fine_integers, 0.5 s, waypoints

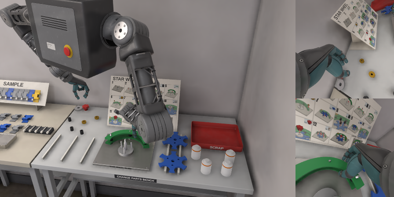R 230 -118 53, -1 8 -100, 100 0 -1, 40, tips 15 19 125, 24 74 125, 6 74 125, -10 40 66. L 221 320 140, 0 0 -100, -94 34 0, 26, tips 15 -26 124, 24 -67 126, 7 -67 125, -10 -40 66. Base. Camera -622 -822 860, 70 53 -48, 60 -80 0
22956,-11770,5281,-21769,-21749,-825,3964,1536,1939,12450,2393,7370,12533,644,7436,12487,-986,4005,6595,22118,31964,14036,17989,-25693,-16,2581,1503,-2645,12433,2418,-6736,12560,667,-6716,12508,-979,-3989,6608,0,0,0

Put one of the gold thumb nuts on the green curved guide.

29749,-20711,11309,-22062,-22022,-336,3962,1539,1950,12452,2408,7418,12536,647,7484,12488,-987,3991,6594,25339,25656,5869,19477,-24685,-9,3988,1504,-1965,12433,2418,-7413,12560,667,-7486,12508,-981,-3979,6530,-6,15,0
